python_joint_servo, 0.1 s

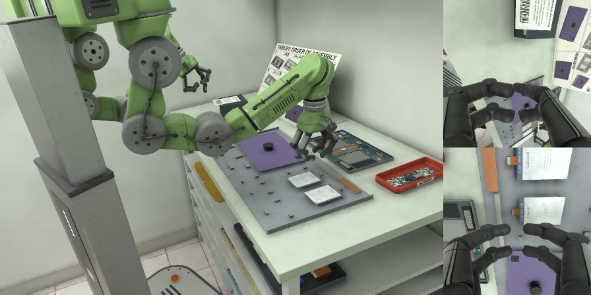R joints 30 -21 82 57 106 164 -81, 418 -394 62, 0 1 -100, -92 40 0, 16, tips 18 -16 131, 18 16 131, -18 15 131, -18 -15 131. L joints 4 -27 80 88 131 163 -94, 470 131 179, 35 -34 -87, 75 -45 48, 0, tips 0 0 147, 18 -11 108, -18 -11 108, -18 11 109. Torso joints 663. Base. Camera -306 -848 540, 58 68 -45, 72 -68 -12
right.servo_j([0.531, -0.366, 1.428, 1.001, 1.846, 2.868, -1.415])
right.gripper.move(0.016)
right.move_thumb(0.018, -0.016, 0.131)
right.move_index(0.018, 0.016, 0.131)
right.move_middle(-0.018, 0.015, 0.131)
right.move_ring(-0.018, -0.015, 0.131)
left.servo_j([0.068, -0.465, 1.389, 1.528, 2.285, 2.850, -1.648])
left.gripper.move(0.000)
left.move_thumb(0.000, 0.000, 0.147)
left.move_index(0.018, -0.011, 0.108)
left.move_middle(-0.018, -0.011, 0.108)
left.move_ring(-0.018, 0.011, 0.109)
torso.move(0.663)
base.move(0.000, 0.000, 0.000)

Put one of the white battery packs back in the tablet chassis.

right.servo_j([0.541, -0.396, 1.462, 0.987, 1.837, 2.873, -1.433])
right.move_index(0.018, 0.016, 0.130)
right.move_ring(-0.018, -0.016, 0.131)
left.servo_j([0.068, -0.463, 1.387, 1.527, 2.285, 2.849, -1.647])
left.move_index(0.018, -0.012, 0.108)
